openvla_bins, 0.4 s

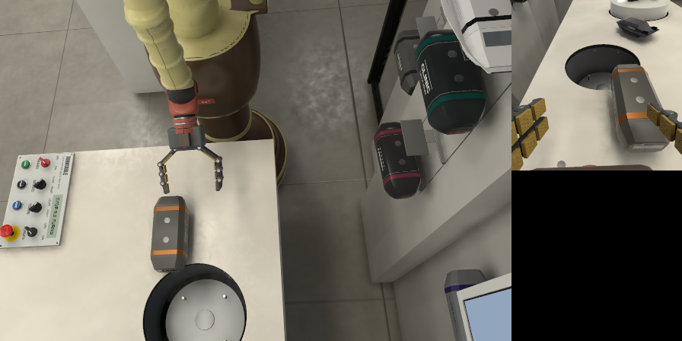R -172 58 1128, 8 98 15, -100 7 5, 132. Camera 1186, -8 -40 -91

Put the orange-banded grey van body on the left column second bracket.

81 150 129 128 129 128 255
